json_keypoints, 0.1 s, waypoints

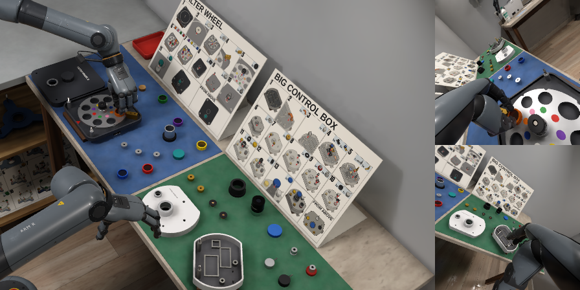R 465 -317 1073, 0 0 -100, 100 0 0, 96, tips 17 -13 122, 29 106 123, 6 107 125, -18 107 121. L 587 249 916, 0 -1 -100, -31 95 -1, 2, tips 17 -33 124, 25 -60 125, 6 -43 75, -13 -40 67. Base. Camera 291 -1117 2180, 30 64 -71, 93 -35 8
{"right": {"points": [464.8, -317.1, 1192.8, 406.7, -317.1, 1072.8, 522.7, -317.1, 1072.7], "thumb": [16.8, -12.6, 122.0], "index": [29.1, 106.0, 123.5], "middle": [5.6, 106.9, 124.6], "ring": [-18.0, 106.8, 121.1]}, "left": {"points": [586.2, 249.7, 1035.7, 583.3, 259.1, 915.6, 590.1, 238.1, 915.9], "thumb": [17.3, -32.9, 123.9], "index": [24.6, -59.5, 125.3], "middle": [5.6, -43.5, 75.1], "ring": [-13.1, -40.5, 67.0]}, "base": [0.0, 0.0, 0.000]}

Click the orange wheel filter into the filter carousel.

{"right": {"points": [465.4, -316.8, 1193.4, 407.3, -316.8, 1073.5, 523.3, -316.7, 1073.4]}, "left": {"points": [587.3, 249.3, 1033.9, 583.6, 259.2, 913.9, 590.2, 238.7, 913.9], "thumb": [17.5, -34.1, 123.7], "index": [24.6, -59.7, 124.9], "middle": [5.6, -43.5, 75.3], "ring": [-13.3, -40.5, 67.1]}, "base": [-0.2, 0.0, 0.000]}
